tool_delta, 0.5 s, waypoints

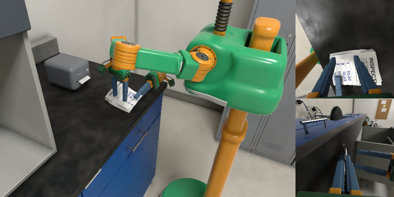R -22 577 846, -60 30 -75, -19 -96 -22, 2. L -91 545 803, -1 100 1, -78 -1 62, 45. Camera 610, 2 57 82, 100 -4 0

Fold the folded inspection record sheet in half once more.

R500497498502500500501 L498500502500500500500
